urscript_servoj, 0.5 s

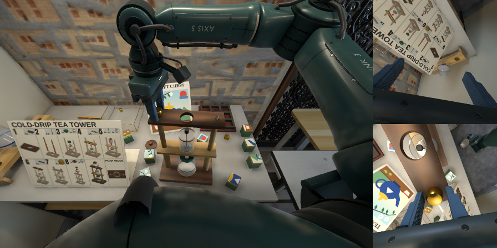R joints 103 19 -91 98 -77 92 -162, 415 -18 375, 0 -1 -100, -88 48 0, 40. L joints 102 89 -81 130 79 -94 63, 385 398 415, 43 19 -88, -42 91 -1, 107. Torso joints 487. Base. Head -15 48. Camera 105 -20 653, 65 -17 -74, -26 -97 0
servoj([1.7985, 0.3236, -1.5818, 1.7141, -1.3481, 1.6067, -2.8243]) # right
rq_move(163) # right
servoj([1.7863, 1.5574, -1.4115, 2.2721, 1.3704, -1.6421, 1.1079]) # left
rq_move(6) # left
set_torso([0.487])
set_base([0.000, 0.000, 0.0000])
set_head([-0.2611, 0.8392])

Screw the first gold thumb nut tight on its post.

servoj([1.7993, 0.3236, -1.5827, 1.7141, -1.3475, 1.6060, -2.8253]) # right
rq_move(185) # right
set_base([0.000, 0.000, -0.0003])
set_head([-0.2635, 0.8382])
